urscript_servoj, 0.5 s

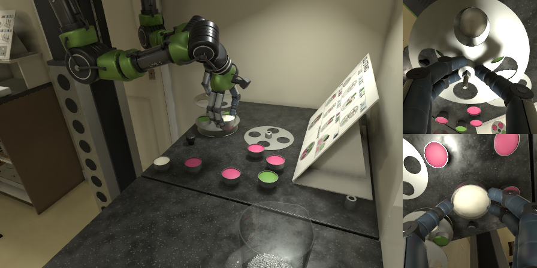R joints -8 4 100 36 -86 117, 506 -94 1016, 2 -1 -100, -27 -96 0, 45, tips 0 -31 145, 12 32 146, -12 30 147. L joints -30 -12 115 -35 -90 -110, 391 109 1004, -2 -5 -100, 72 70 -5, 11, tips 0 14 144, 12 -12 145, -12 -17 146. Torso joints 820. Base. Camera 770 -762 1353, -41 78 -48, 90 43 -7
servoj([-0.1480, 0.0729, 1.7525, 0.6220, -1.4984, 2.0432]) # right
rq_move(164) # right
set_thumb([0.000, -0.031, 0.145]) # right
set_index([0.012, 0.032, 0.146]) # right
set_middle([-0.012, 0.030, 0.147]) # right
servoj([-0.5214, -0.2057, 2.0132, -0.6185, -1.5758, -1.9176]) # left
rq_move(232) # left
set_thumb([0.000, 0.014, 0.144]) # left
set_index([0.012, -0.012, 0.145]) # left
set_middle([-0.012, -0.017, 0.146]) # left
set_torso([0.820])
set_base([0.000, 0.000, 0.0000])

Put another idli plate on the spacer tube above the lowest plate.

rq_move(195) # right
set_thumb([0.000, -0.020, 0.143]) # right
set_index([0.012, 0.022, 0.144]) # right
set_middle([-0.012, 0.022, 0.145]) # right
servoj([-0.5182, -0.2190, 1.9339, -0.6191, -1.4929, -1.8618]) # left
rq_move(255) # left
set_thumb([0.000, -0.003, 0.137]) # left
set_index([0.012, -0.003, 0.141]) # left
set_middle([-0.012, 0.003, 0.136]) # left
set_base([0.000, 0.000, 0.0001])
